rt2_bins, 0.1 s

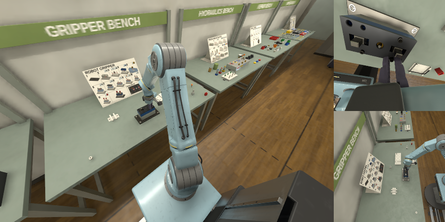R 525 -127 97, 0 0 -100, 49 -87 0, 11. Base. Camera 2 135 666, 54 -42 -73, -62 -78 0

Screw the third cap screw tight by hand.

0 129 128 128 128 128 92 251 128 128 128
